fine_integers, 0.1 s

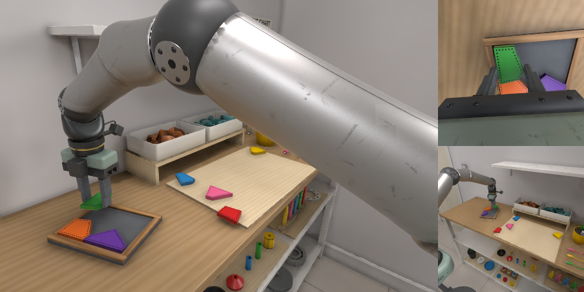R 710 67 62, 0 0 -100, -93 -36 0, 46. Base. Camera 178 301 401, 57 -74 -36, -79 -62 3
71023,6674,6159,25818,-17808,-18,4586,0,0,0

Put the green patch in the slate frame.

71370,7390,4659,25943,-17781,-22,4307,1,-2,0
